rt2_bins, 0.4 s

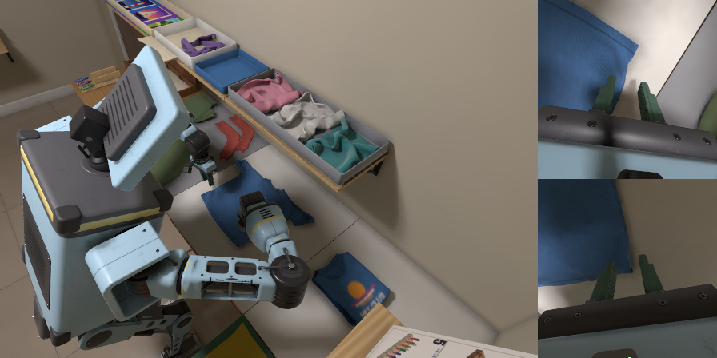R 421 -173 834, 1 10 -99, -10 -99 -10, 34. L 440 141 836, 3 -10 -99, -10 99 -10, 34. Base. Camera 63 -659 1831, 44 49 -75, 77 -64 3

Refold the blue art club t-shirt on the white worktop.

0 106 136 120 131 142 145 176 109 123 120 126 141 111 177 128 128 128
